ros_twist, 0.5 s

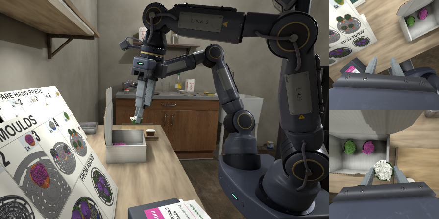R 528 -283 125, 26 4 -97, 16 -99 0, 55. L 503 110 262, 15 -8 -99, -50 -87 0, 40. Base. Camera 515 718 346, -11 -98 -17, -99 11 3

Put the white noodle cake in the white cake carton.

right_twist: {linear: {x: 0.022, y: 0.175, z: -0.007}, angular: {x: -0.01, y: 0.00, z: -0.17}}
right_gripper: {position: 0.053}
left_twist: {linear: {x: 0.000, y: 0.001, z: 0.000}, angular: {x: 0.00, y: 0.00, z: 0.00}}
left_gripper: {position: 0.040}
cmd_vel: {linear: {x: 0.000, y: 0.000}, angular: {z: 0.000}}
